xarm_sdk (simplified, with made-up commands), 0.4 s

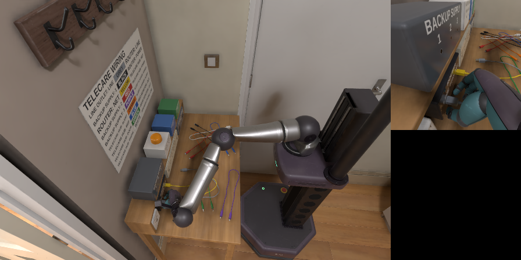R 667 255 845, 59 -4 -81, -4 -100 1, 15, tips 15 25 124, 15 69 125, 7 43 71, -10 41 63, -22 40 57. Base. Camera 394 685 1845, 14 -67 -73, -99 -13 -6
arm.set_servo_cartesian([667.0, 255.1, 844.7, 179.1, -36.1, -2.0])
arm.set_gripper_position(137)
arm.move_thumb(14.8, 25.5, 124.3)
arm.move_index(15.1, 68.7, 125.3)
arm.move_middle(6.8, 43.1, 71.4)
arm.move_ring(-9.7, 40.9, 63.3)
arm.move_little(-21.8, 40.2, 56.9)
base.move(0.0, 0.0, 0.0)

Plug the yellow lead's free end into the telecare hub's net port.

arm.set_servo_cartesian([614.2, 260.7, 873.7, 179.0, -36.0, 17.1])
arm.set_gripper_position(132)
arm.move_thumb(14.8, 25.2, 124.3)
arm.move_index(14.6, 68.4, 124.7)
arm.move_middle(6.1, 43.9, 74.4)
arm.move_ring(-9.6, 39.9, 65.5)
arm.move_little(-21.6, 38.9, 59.2)
base.move(-0.2, 0.0, 0.0)
